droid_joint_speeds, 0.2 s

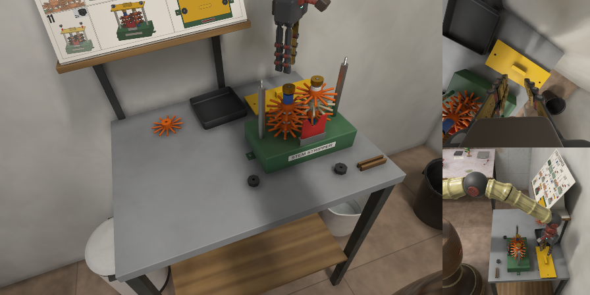R joints 4 48 16 58 0 57 -43, 798 -55 146, 1 0 -100, 63 -78 1, 39. Torso joints 255. Base. Camera 125 263 545, 70 -9 -71, -24 -97 -11

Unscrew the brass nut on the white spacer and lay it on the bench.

[0.01, -0.41, 0.05, 0.31, 0.01, 0.06, 2.05, 0.71, 0.000, 0.000, 0.000, 0.00]
